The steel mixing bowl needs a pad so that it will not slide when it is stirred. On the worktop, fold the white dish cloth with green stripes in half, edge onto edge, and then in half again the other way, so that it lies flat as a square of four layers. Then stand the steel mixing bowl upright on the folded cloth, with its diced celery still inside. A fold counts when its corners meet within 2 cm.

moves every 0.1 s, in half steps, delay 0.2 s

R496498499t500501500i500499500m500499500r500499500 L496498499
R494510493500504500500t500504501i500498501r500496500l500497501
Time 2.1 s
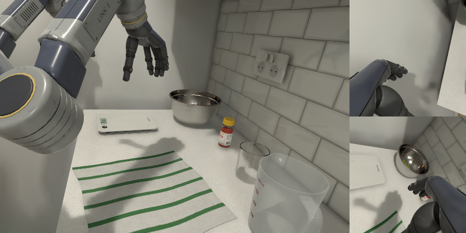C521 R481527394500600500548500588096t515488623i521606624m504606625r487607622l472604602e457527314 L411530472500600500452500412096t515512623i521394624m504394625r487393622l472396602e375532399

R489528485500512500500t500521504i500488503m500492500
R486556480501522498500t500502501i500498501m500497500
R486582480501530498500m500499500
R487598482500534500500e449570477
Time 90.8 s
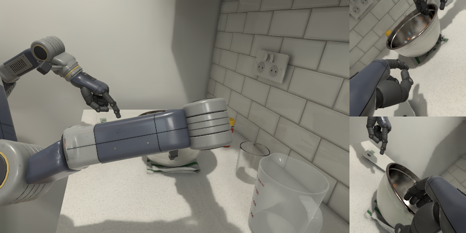C521 R504562367497590543478457588047t515515625i521578625m504577625r488578622l473580609e444554316 L447567411516599501401516497000t533422595i529390621m505460564r490463559l478463555e350560437

R501418481e520454486
R501424479
R502438477
R501456479
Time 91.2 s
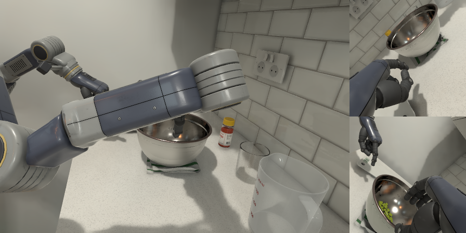C521 R505543363497590543478457588047t515515625i521578625m504577625r488578622l473580609e449543312 L447567411516599501401516497000t533422595i529390621m505460564r490463559l478463555e350560437

R499474485
hold
hold
hold
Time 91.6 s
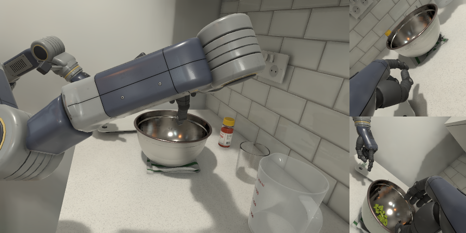C521 R506537360497590543478457588047t515515625i521578625m504577625r488578622l473580609e450539311 L447567411516599501401516497000t533422595i529390621m505460564r490463559l478463555e350560437

hold
hold
hold
hold
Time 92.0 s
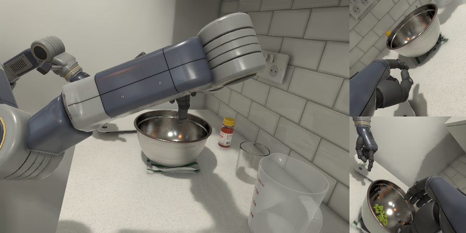C521 R506537360497590543478457588047t515515625i521578625m504577625r488578622l473580609e450539311 L447567411516599501401516497000t533422595i529390621m505460564r490463559l478463555e350560437

hold
hold
hold
hold
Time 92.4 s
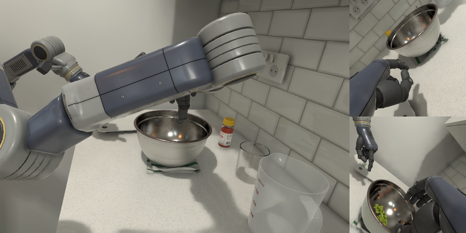C521 R506537360497590543478457588047t515515625i521578625m504577625r488578622l473580609e450539311 L447567411516599501401516497000t533422595i529390621m505460564r490463559l478463555e350560437

done
